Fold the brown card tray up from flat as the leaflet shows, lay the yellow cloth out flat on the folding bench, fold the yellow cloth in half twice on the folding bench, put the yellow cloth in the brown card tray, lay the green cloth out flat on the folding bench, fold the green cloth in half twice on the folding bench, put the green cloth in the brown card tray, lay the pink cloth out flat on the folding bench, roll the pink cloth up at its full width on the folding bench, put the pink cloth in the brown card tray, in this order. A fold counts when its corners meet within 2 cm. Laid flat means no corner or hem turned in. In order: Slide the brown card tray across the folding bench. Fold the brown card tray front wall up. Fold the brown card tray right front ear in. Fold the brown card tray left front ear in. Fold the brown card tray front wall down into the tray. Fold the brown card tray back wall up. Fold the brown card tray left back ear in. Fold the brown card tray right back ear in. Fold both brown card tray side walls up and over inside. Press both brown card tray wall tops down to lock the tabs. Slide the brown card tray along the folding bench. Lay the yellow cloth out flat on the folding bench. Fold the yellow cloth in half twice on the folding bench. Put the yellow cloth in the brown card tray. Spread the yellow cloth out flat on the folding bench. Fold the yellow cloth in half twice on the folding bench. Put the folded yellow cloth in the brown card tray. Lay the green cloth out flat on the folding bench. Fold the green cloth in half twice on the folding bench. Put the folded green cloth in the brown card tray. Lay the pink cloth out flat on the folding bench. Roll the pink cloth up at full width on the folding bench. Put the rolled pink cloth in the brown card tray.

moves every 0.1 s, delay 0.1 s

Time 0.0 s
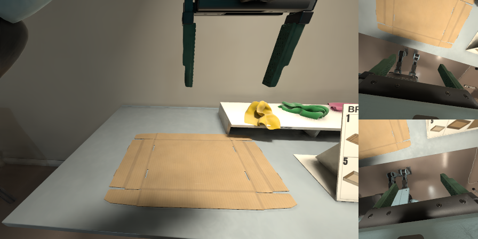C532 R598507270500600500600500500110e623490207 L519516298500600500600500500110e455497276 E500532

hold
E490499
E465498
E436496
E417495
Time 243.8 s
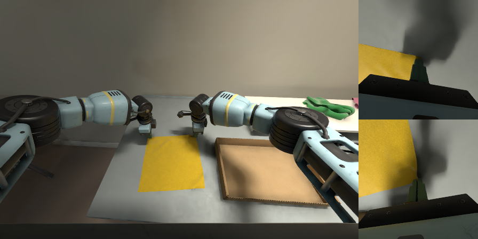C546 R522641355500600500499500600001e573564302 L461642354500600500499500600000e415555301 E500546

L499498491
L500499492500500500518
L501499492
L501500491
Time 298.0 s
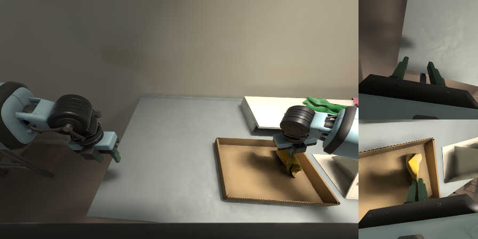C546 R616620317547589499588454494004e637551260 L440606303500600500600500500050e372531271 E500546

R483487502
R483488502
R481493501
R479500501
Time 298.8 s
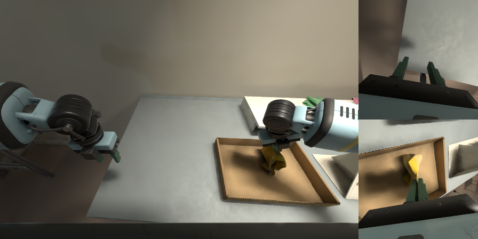C546 R599616319547588499588453494004e631551269 L440606303500600500600500500050e372531271 E500546

R481505500
R482507501
R483508501
R484508501
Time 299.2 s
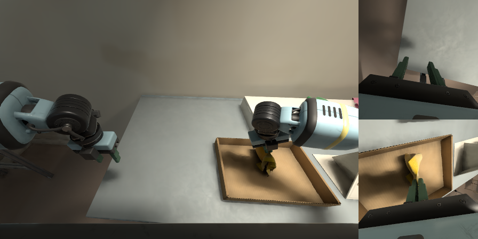C546 R591618319547588499588453494004e627551275 L440605303500600500600500500050e372530271 E500546

R483508501
R484508501
R490505500
hold
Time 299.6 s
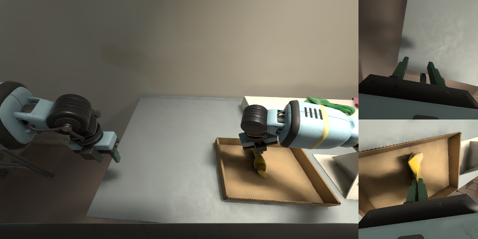C546 R584621319547588499588453494004e622554280 L440606303500600500600500500050e372530271 E500546

hold
hold
hold
hold
R491507500500500501500
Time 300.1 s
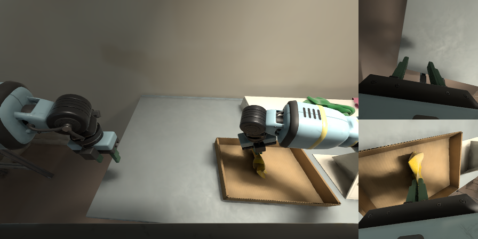C546 R583621319546589499588454494004e622554280 L440606303500600500600500500050e372530271 E500546

R481514500500500503500
R477516500500500504500
R478515501501500505500
R482516501501499507500e494505503
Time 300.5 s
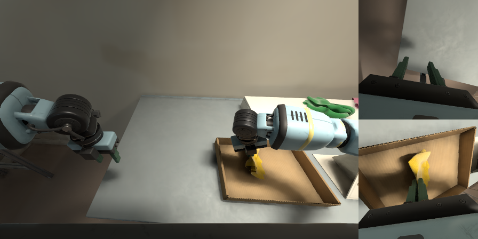C546 R576627319542591499590458494004e618557283 L440606303500600500600500500050e372530271 E500546

R487517500500500508500
R488517499500500508500
R488517499500500508500
R487515500500500508500
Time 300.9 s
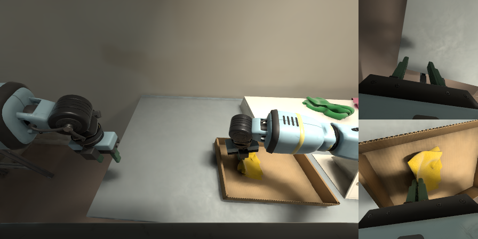C546 R569635319532595500595468494004e616561284 L440606303500600500600500500050e372531271 E500546

R488515501500500507500
R492510500
hold
hold
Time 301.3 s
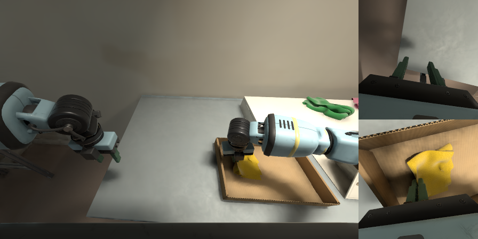C546 R565640319524597500597476494004e616564283 L440606303500600500600500500050e372531271 E500546

hold
hold
R498500500500500503514
R496499501500500505519
R495499501500500506500
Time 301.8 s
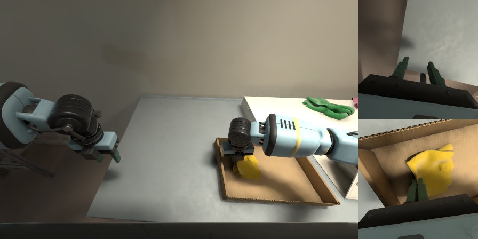C546 R565640319522598500597478494011e617564283 L440606303500600500600500500050e372531271 E500546

R494499501500500506516
R494500500500500506500
R494500500500500506511
R494499500500500506500
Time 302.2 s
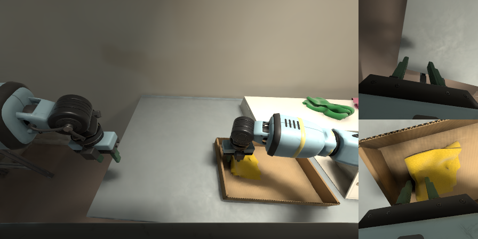C546 R562640320513599500599487494041e618565281 L440606303500600500600500500050e372531271 E500546

R495497500500500505500
R498489499500500505500
R501479499500500505505
R502474499501500505500
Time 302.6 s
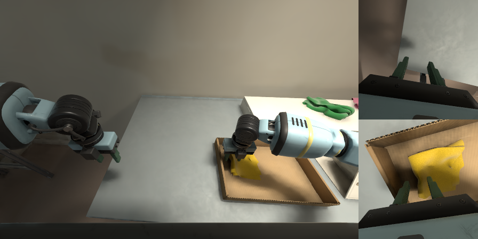C546 R561636319505600500600495494050e621564279 L440606303500600500600500500050e372531271 E500546

R502475498500500504500e510486493
R504478493500498502500
R506479488500497501500
R507481485499497500500
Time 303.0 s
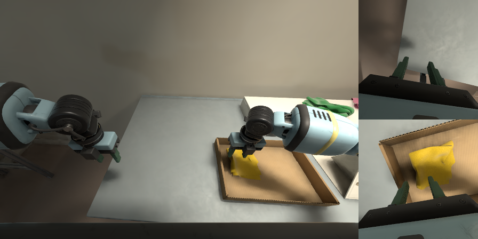C546 R562625317500600501600500496050e625559276 L440606303500600500600500500050e372531271 E500546

R508482486500497500500
R505490492500498500500
hold
R500500500
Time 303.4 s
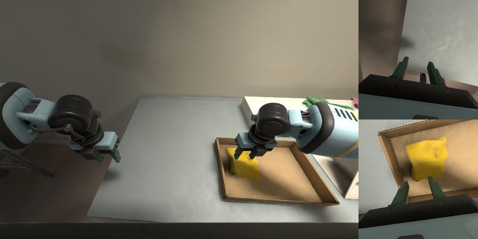C546 R565619313500600501600500499050e629556271 L440606303500600500600500500050e372531272 E500546

hold
R500501501500500500505
R500510503
R501520505500500500503
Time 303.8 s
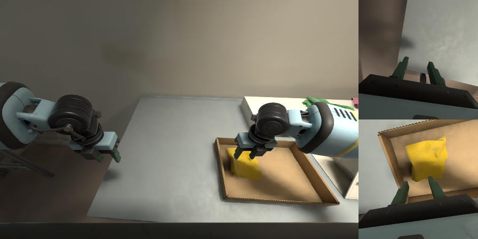C546 R565620313500600500600500499055e629556271 L440606303500600500600500500050e372531272 E500546

R501524506
R501524506
R500524505
R500523506
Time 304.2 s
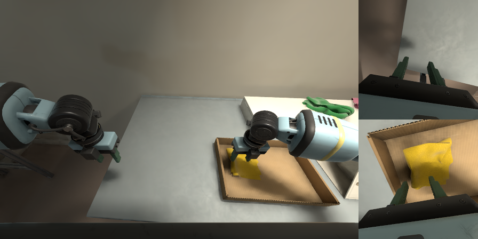C546 R565630316500600500600500499054e628560272 L440606303500600500600500500050e372531272 E500546

R500519504e496505504
R501515501500500500505
R500512500
R500512499
